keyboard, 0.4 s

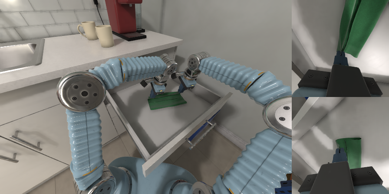R 225 404 480, -5 97 23, 24 24 -94, 2. L 41 404 434, -20 96 19, 24 23 -94, 2. Camera 1092, 0 69 72, 100 0 0

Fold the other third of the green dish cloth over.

R> d9 f24 s35 i12 j3 L> d8 f23 s34 i13 j3 x2
